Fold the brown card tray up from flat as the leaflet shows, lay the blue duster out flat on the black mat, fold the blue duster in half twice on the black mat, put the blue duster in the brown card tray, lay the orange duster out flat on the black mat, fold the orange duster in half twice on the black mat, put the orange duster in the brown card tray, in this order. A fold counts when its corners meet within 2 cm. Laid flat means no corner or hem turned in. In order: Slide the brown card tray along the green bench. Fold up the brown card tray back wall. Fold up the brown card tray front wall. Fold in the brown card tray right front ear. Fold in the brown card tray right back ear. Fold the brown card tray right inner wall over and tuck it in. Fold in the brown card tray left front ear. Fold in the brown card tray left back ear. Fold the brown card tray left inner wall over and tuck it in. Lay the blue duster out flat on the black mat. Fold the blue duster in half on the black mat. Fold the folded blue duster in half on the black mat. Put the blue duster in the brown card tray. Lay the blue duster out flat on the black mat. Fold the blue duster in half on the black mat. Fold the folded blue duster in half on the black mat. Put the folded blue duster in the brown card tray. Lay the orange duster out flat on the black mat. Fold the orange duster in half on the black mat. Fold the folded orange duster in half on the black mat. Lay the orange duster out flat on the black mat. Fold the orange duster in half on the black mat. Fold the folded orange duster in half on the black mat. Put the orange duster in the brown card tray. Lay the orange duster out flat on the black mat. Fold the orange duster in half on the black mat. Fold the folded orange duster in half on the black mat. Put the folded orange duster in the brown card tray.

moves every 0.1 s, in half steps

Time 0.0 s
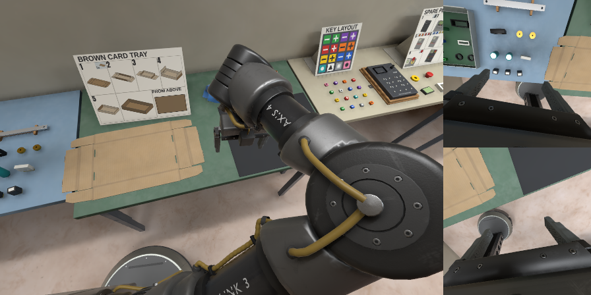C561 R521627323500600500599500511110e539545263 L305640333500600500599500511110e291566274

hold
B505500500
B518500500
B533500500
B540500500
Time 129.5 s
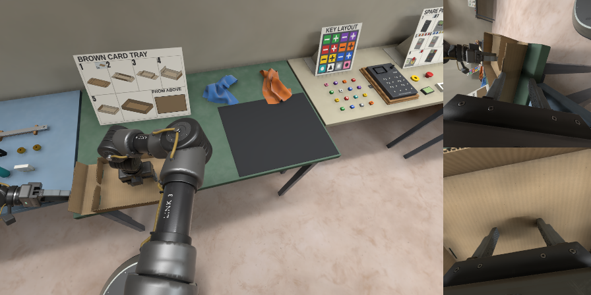C561 R434705324500600501597500523080e487609314 L370697307587547514454588494047e278623259

L548500510
L546500509
L541498508
L534498507
L526492507
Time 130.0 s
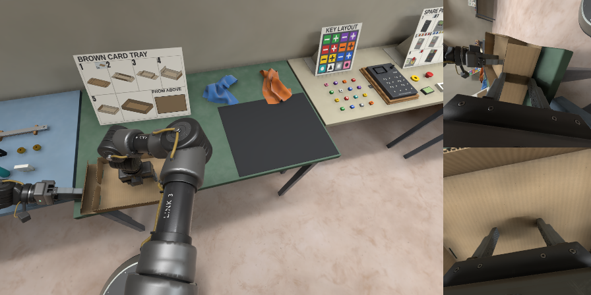C561 R434705324500600500597500523080e487609314 L382696309587547514454588493047e282625264

L522486509
L522482513
L523482515
L522482520500500500500
L523482523
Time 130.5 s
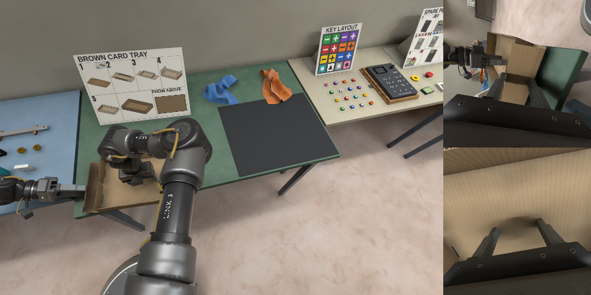C561 R434705324500600500597500523079e487609314 L386692310587548514452588493048e284624267

L521486522501498502500
R501502502 L501502502500500500500
R501502502500500500500
hold
hold
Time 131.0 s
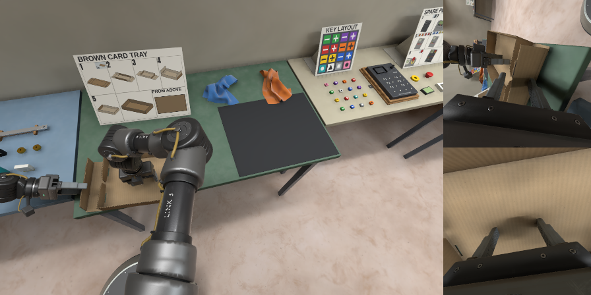C561 R434705324500600500597500523080e488609314 L386692312586548514452587493047e285623268

hold
L503500501
hold
R500504500
R500508500
R500510500 L503500501
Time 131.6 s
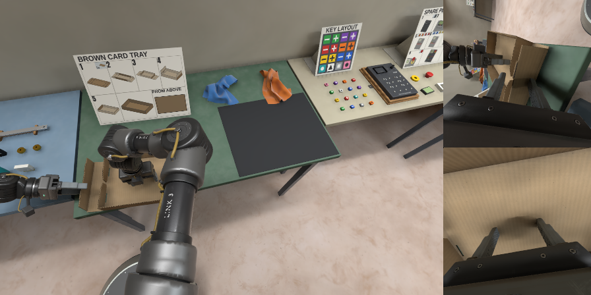C561 R434705324500600500597500523080e487609314 L387692312586548514452587493047e285623268

L508498504499502503500
L512496504498502507500
L515494507498502511500
L515490507497500514500
L515490507497500514500
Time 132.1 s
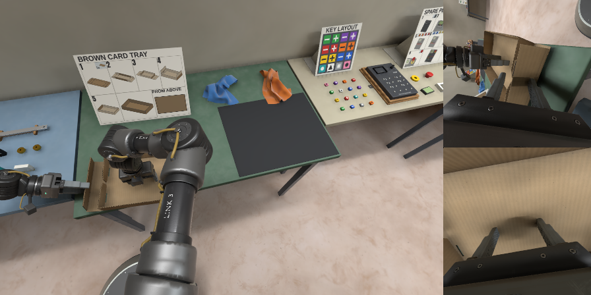C561 R434705324500600500597500523080e487609314 L388691312584553512447585492047e287620271

L515490507499500515500
L515492507499500515500
L514492508498500511500
hold
hold
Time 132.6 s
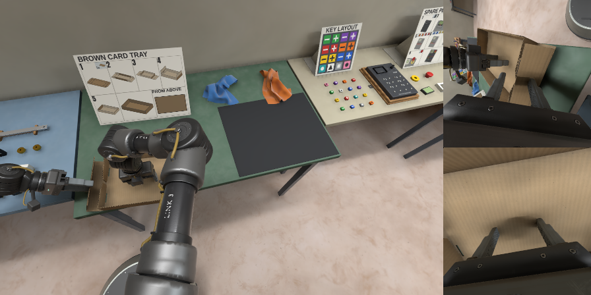C561 R434705324500600500597500523080e487609314 L391689313577563511438578490047e290616276

hold
L501504504499500515500
L501508504496500529500
L502508506495500538500
L500510504494500541500
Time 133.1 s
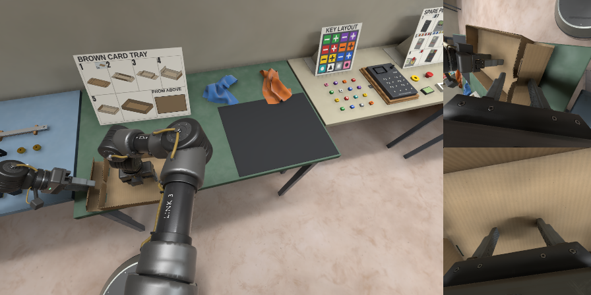C561 R434705324500600500597500523080e487609314 L391689313569572510429569489047e295611281

L498508505494500543500e567440554
L496510506494500543497
L489512506494500541500
L482514504494500541500
L478514504494500543497
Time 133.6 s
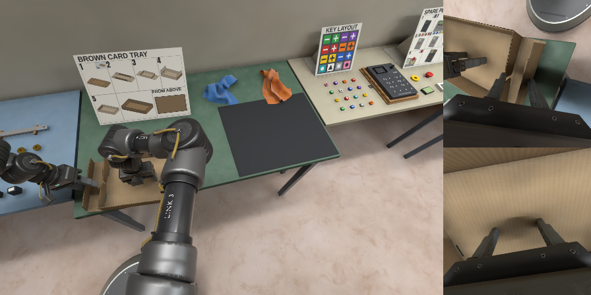C561 R434705324500600500597500523080e487609314 L390692314537593505408538486045e312599292

L476512505494500543500
L476510505494500543497
L475506503494500541500
L481504501495500532497
L488500502498500522500
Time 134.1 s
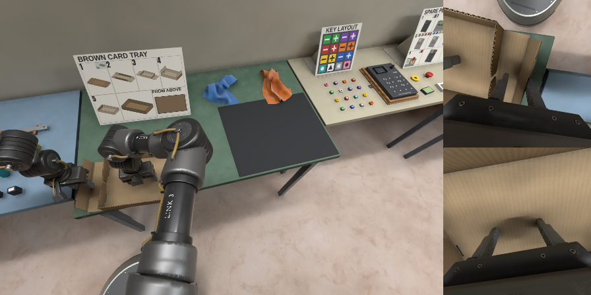C561 R434705324500600500597500523080e487609314 L384694314506600500401506486036e331592299

L494500500498500511497
L496500501500500504500
L498502501501500502497
L501500502
L503494503500500500497
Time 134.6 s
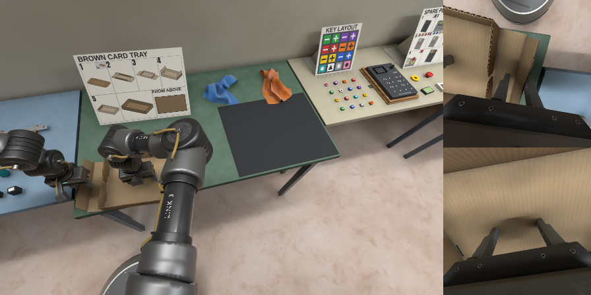C561 R434705324500600500597500523080e488609314 L383694314500600500401500485030e334592299

L508488504
L511482502500500500497
L516478503
L521478505500500500497
L523480504
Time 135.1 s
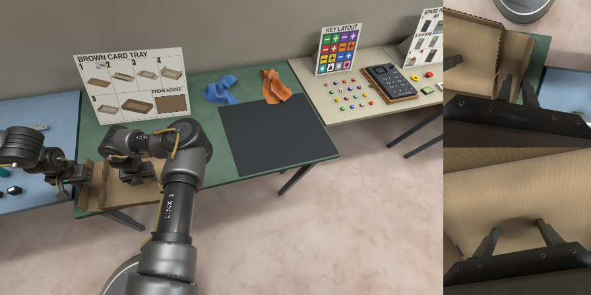C561 R434705324500600500597500523080e488609314 L386689315500600500401500485021e336589300

L525484506498500501497
L525484506
L525488506500500500497
L524492506
L521496505500500500497
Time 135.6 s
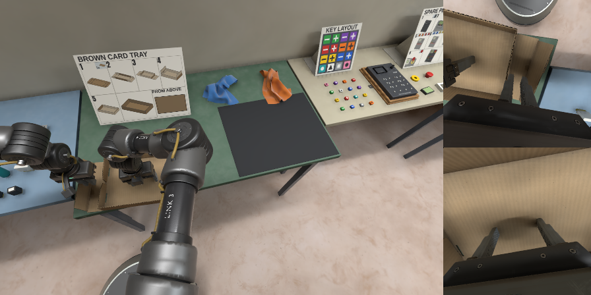C561 R434705324500600500597500523080e487609314 L393686316500600500401500485015e342587300

L518498504
L510498503500500500497
hold
L500500500499500498497
hold
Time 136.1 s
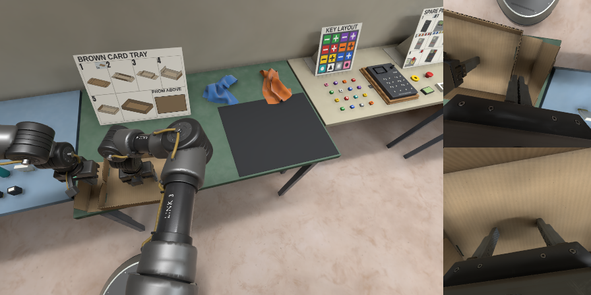C561 R434705324500600500597500523080e488609314 L395685316500600500401500485001e344587300

L501502502
L494502500501500497539
L480500499502500493500e469494497
L465498498501500487500
L452496496503500480500
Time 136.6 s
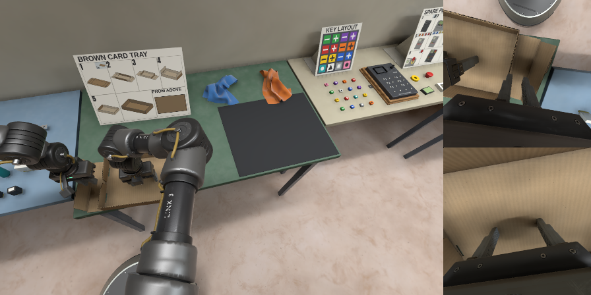C561 R434705324500600500597500523080e487608314 L392685316505600501401505486028e337586300

L442500494503500473500
L440506492504500471500
L453522494504500475500
L478544498501500485500
L498554501499500492500
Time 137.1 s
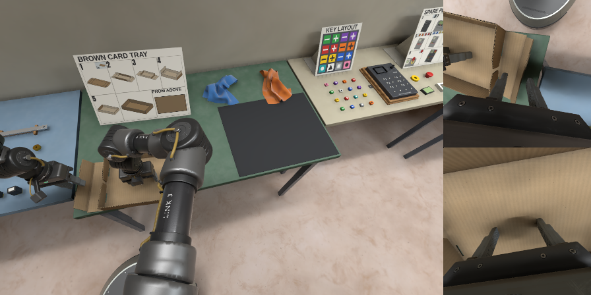C561 R434705324500600500597500523080e488609314 L380687314524597504404524486040e312592293

L509550501
L507532502
hold
L501504502
hold
L501502502500500500460
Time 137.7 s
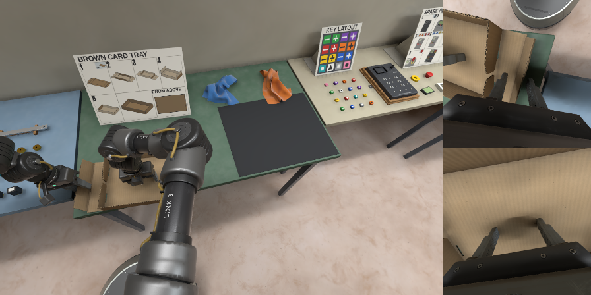C561 R434705324500600500597500523080e487609314 L381696314526597503405526486040e313598293

hold
hold
hold
hold
hold
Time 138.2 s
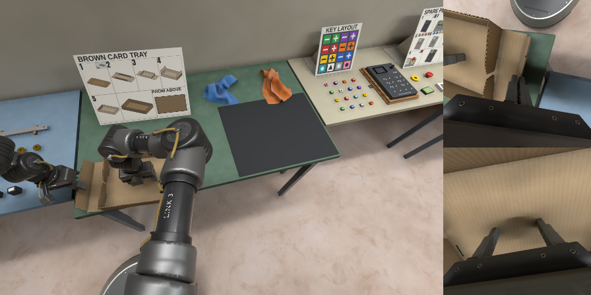C561 R434705324500600500597500523080e487609314 L381696314526596503405526486002e313598293

hold
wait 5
L503494501500500506500
L505488502499500513500
L508484504499500515500
L510484503499500515500
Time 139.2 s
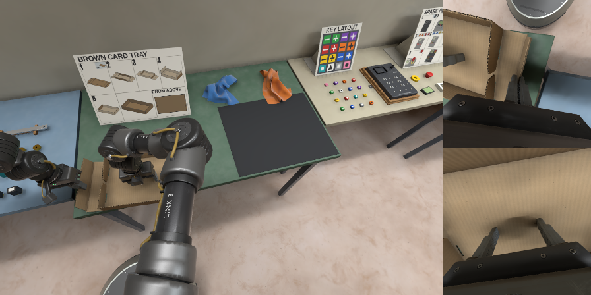C561 R434705324500600500597500523080e487609314 L382694314521598503403521486002e318596295

L510484503499500515500
L511486502499500515500
L511488502500500513500
L511488502499500509500
L510490503
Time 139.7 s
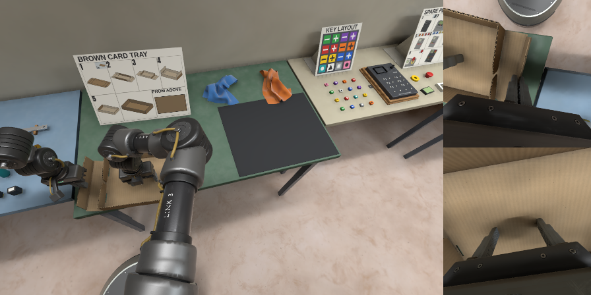C561 R434705324500600500597500523080e487609314 L385691314507600501401507485002e329591298

L505494502
L503498501502500499500
hold
hold
L508494504500500506500
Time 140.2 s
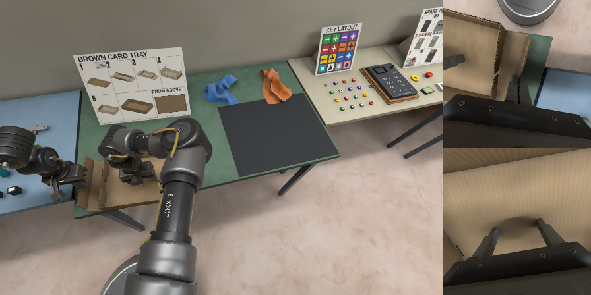C561 R434705324500600500597500523080e487609314 L385690314507600501401507485002e330591298

L514488503500500511500e543480508
L521484505499500513500
L524484506499500513500
L524486506500500511500
L523488504499500509500
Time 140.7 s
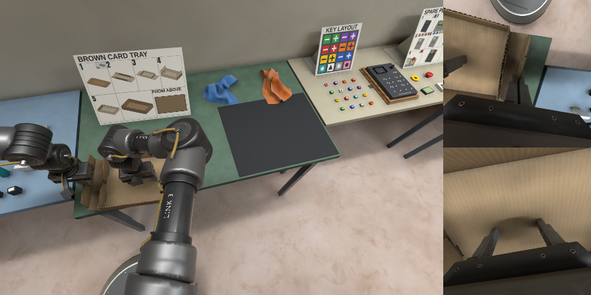C561 R434705324500600500597500523080e487609314 L389687315495600499401495485002e342587300

L525492506500500506500
L525492506500500504500
L525494506501500502500
L523496504501500502500
L521500505
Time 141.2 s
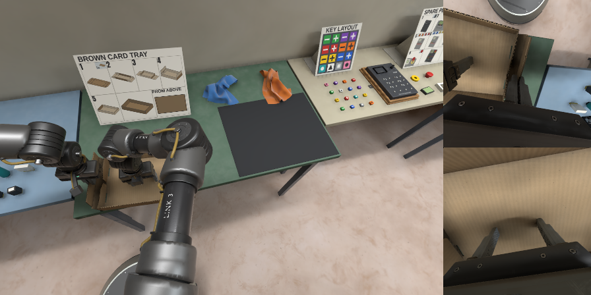C561 R434705324500600500597500523080e487609314 L394685316489599498402489485002e351585301

L517502505
hold
hold
L505504502
hold
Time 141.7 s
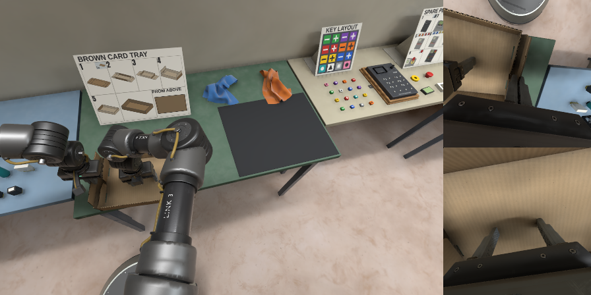C561 R434705324500600500597500523080e487609314 L395684316489599498402489485002e353585301

hold
hold
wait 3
L503504503501500497540
L503504503501500497540
L503504503501500497540
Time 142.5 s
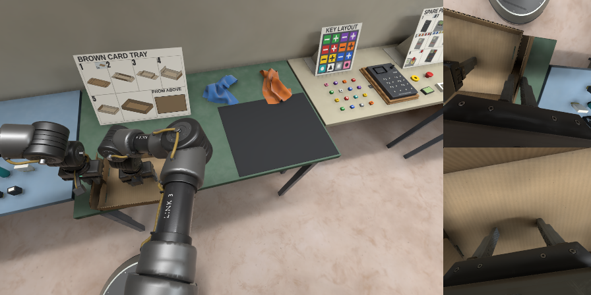C561 R434705324500600500597500523080e487609314 L396685316489599498402489485022e354585301

L501502502501500497532
hold
hold
L496502501501500497500
L489500500501500491500
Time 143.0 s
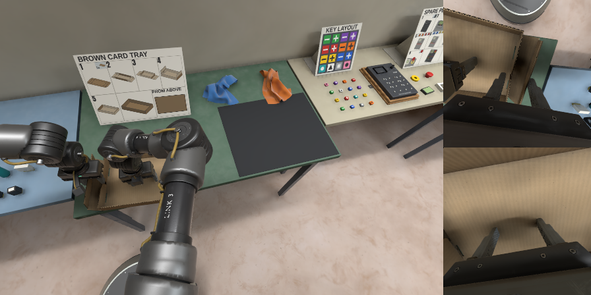C561 R434705324500600500597500523080e487609314 L396685316491600499402491485047e352586301

L478498498501500480500
L467496497504500471500
L463496497506500464500
L464496496505500462500
L469496497505500462500
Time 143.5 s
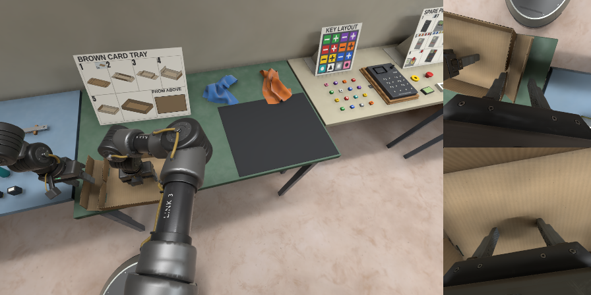C561 R434705324500600500597500523080e487609314 L388684315518598503403518486047e326588298

L475496496505500462500
L478496498505500462500
L483496500505500462500e404532452
L483496500505500462500
L485498499505500462500
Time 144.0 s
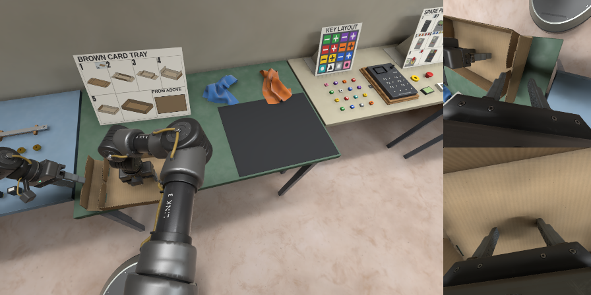C561 R434705324500600500597500523080e487609314 L383682314548588507413548487047e300596286

L484500497505500462500
L482500498505500462500
L483504500506500464500
L481508501506500464500
L482518498505500462500
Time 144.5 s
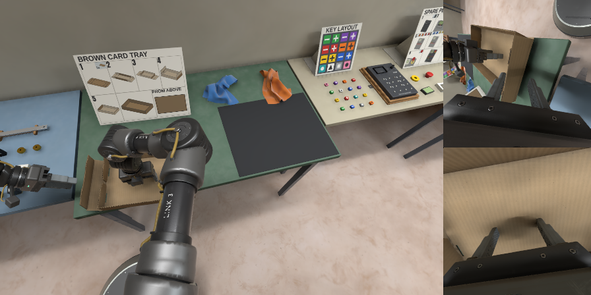C561 R434705324500600500597500523080e487609314 L379683314570570510430571490047e285607272

L482530498505500462500
L489542498503500469500
L498548501503500480500
L503540503
L505522502
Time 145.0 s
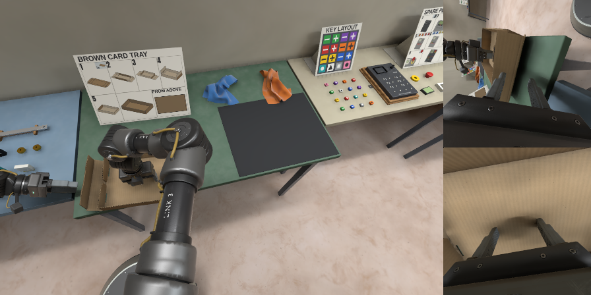C561 R434705324500600500597500523080e487609314 L377693313584553512448585493047e282621265

hold
hold
hold
L524504506
L548508508
L561508510499500498500
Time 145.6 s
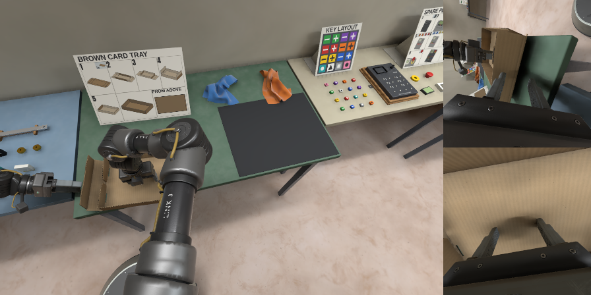C561 R434705324500600500597500523080e487609314 L382693314584553512448585493047e284623267

L555506512500500496500e531516527
L547502512500500496500
L539498513500500496500
L528492513
L519490512
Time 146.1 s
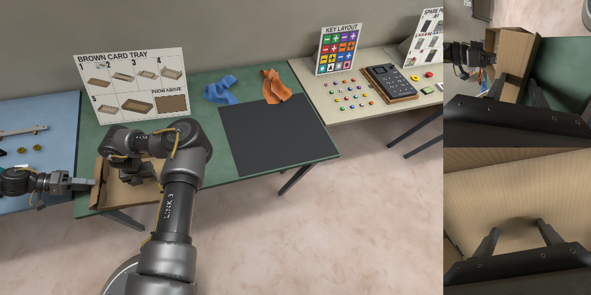C561 R434705324500600500597500523080e487609314 L392693316586550512451587493047e291626272

L515486512
L515486512500500504500
L517488513499500509500
L520488514499500513500
L522492513497500520500
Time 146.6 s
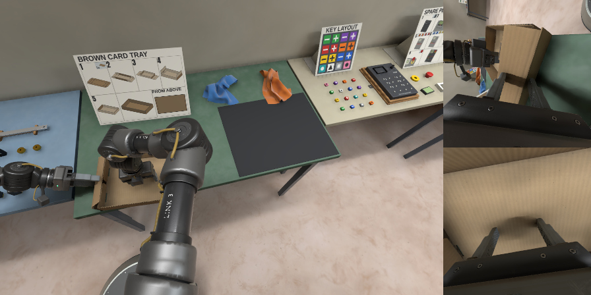C561 R434705324500600500597500523080e487609314 L396690319583555512446584492047e294622276

L521494509496500525500
L518496508495500527500
L512498504497500527500
L508498504497500527500
L505498502496500525500
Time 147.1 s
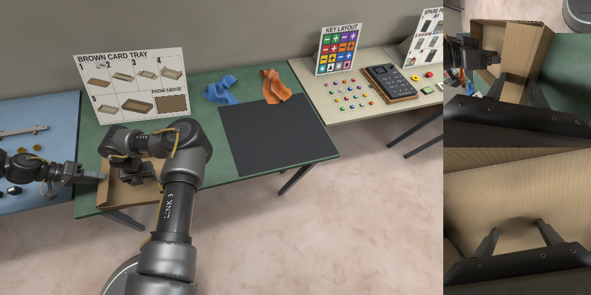C561 R434705324500600500597500523080e487609314 L399689320569572510429570489047e302614285

L507502502495500527500
L509508501495500532500
L507510502494500536500e571452542
L504512500494502536500
L504512500494500536500
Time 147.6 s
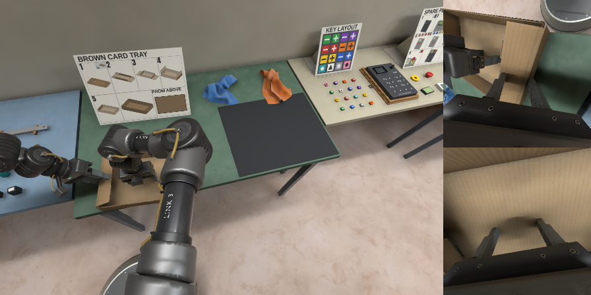C561 R434705324500600500597500523080e487609314 L400690321550586507415550487047e316603294

L503512501495500534500
L503508501496500523500
hold
hold
hold
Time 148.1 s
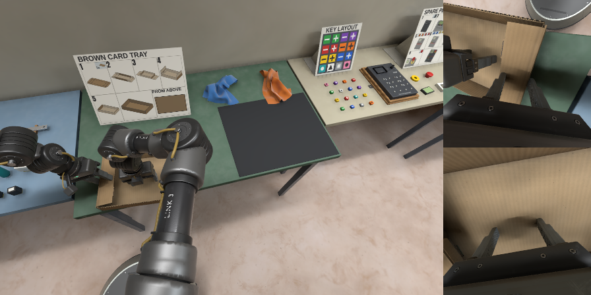C561 R434705324500600500597500523080e487609314 L401692321533594504407533486047e326599298

hold
hold
L503514501499500509504
L503526501498500518500
L505532502497500527500
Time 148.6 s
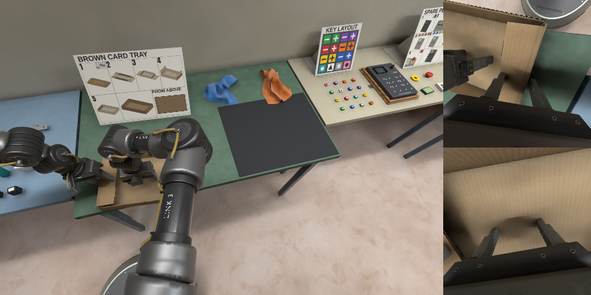C561 R434705324500600500597500523080e488609314 L401695321526597504404526486051e330599299

L504530500494500530491
L501528502495500532500
L496526501496500529485
L494526502498500522500
L498530501497500516493
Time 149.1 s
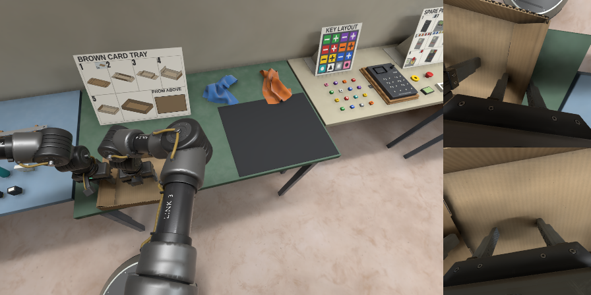C561 R434705324500600501597500523080e487609314 L400700320502600500401502485033e349599301

L496528500
L498524501
L498516501500500500500
hold
hold
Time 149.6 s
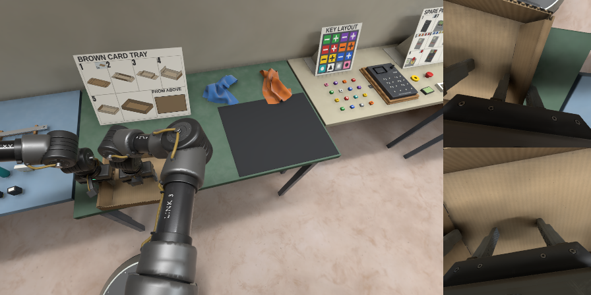C561 R434705324500600500597500523080e487609314 L399703320500600500401500485031e351601301

hold
L496504501500500500492
L494504502500500500490
L492502501500500500490
L490500502500500500480
L490500502
L490500502499500503490
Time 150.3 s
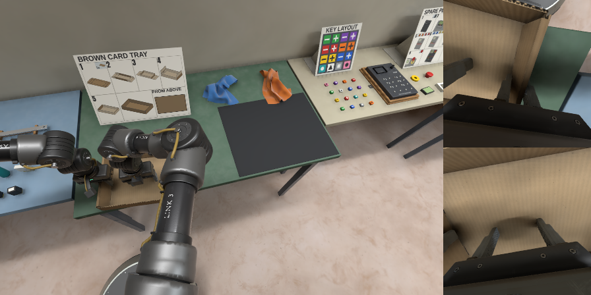C561 R434705324500600500597500523080e487609314 L398703320502600501401502485021e349601301

L492500501500500504490
L492502501498500505491
L494502500498500505492
L496502500500500504492
L496502500500500504493
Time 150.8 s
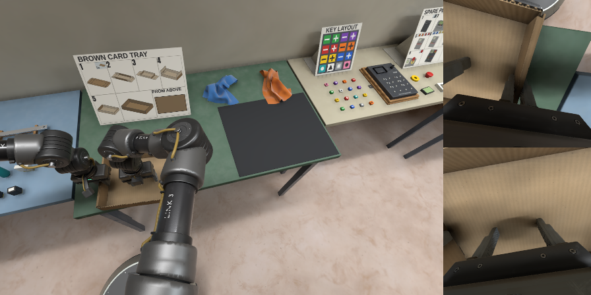C561 R434705324500600500597500523080e487609314 L397702320502600500401502486012e348601301

L500504500499500503495
L500504500499500503495
L500504500499500503495
hold
L501504502500500500506
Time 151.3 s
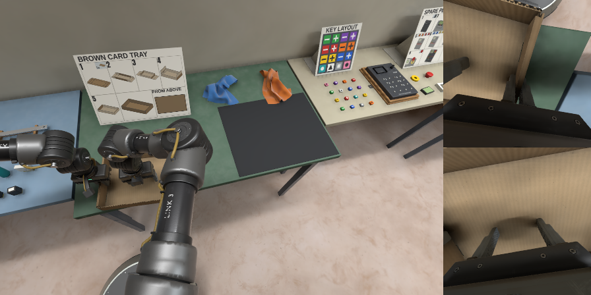C561 R434705324500600500597500523080e487609314 L397702320500600500401500485008e349600301

hold
hold
L503506501
L503508501
L503510501
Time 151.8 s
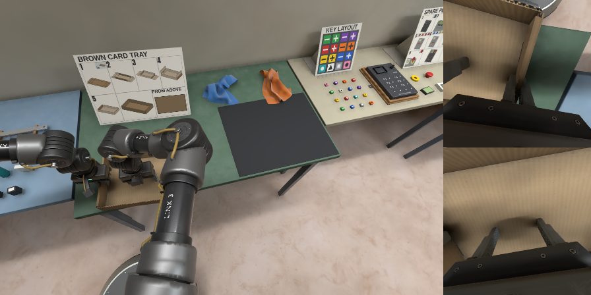C561 R434705324500600500597500523080e487609314 L397702320500600500401500485009e349601301

L503512501
L503514501499500498506
L503516501
L503518501
L503520501
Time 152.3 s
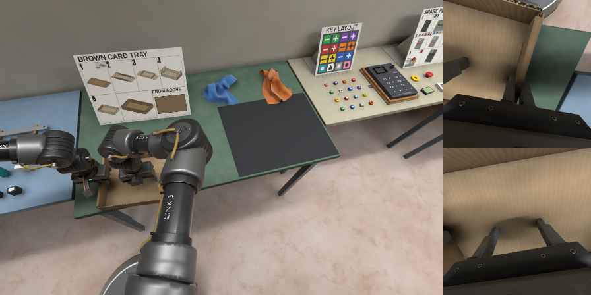C561 R434705324500600501597500523080e487609314 L397703320500600500401500485009e349601301

L503522501
hold
L503518501500500500506
hold
hold
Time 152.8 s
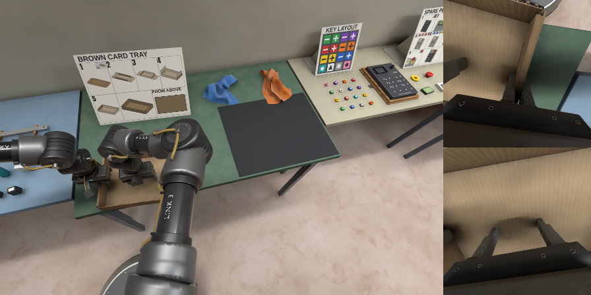C561 R434705324500600501597500523080e487609314 L397704320500600500401500486009e349602301

hold
R500508500 L503508501
R501508502 L501502502
R500506504 L502502506
R500506511500498500500 L502502510499498498500
R499506520 L500502517
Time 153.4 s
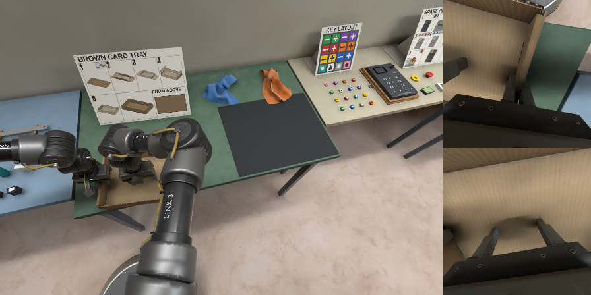C561 R434705325500600500597500524080e487609314 L397704321500600500401500485009e349602301

R498506529500496500500 L498502524500496500500
R496506536500496500500 L498502530500494500500
R496506540500494500500 L497502533500494500500
R496506542500494500500 L498502535500494500500
R497506544500494500500 L498502535500494500500
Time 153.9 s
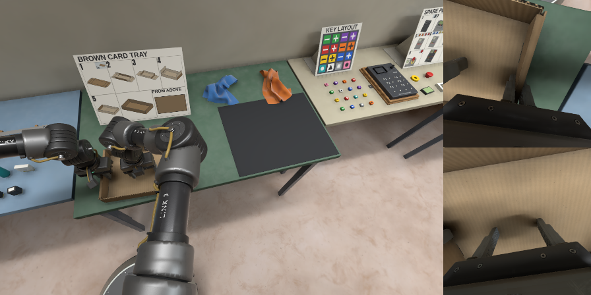C561 R433705332500600500596500527080e484608314 L396704327500600500402500482009e351602301

R495506544500494500500 L498502535500494500500
R494506543501494502500 L498502535502494499500
R495506538503496501500 L497502533503494501500
R495506534502496499500 L500502528503494501500
R497506527 L499502522
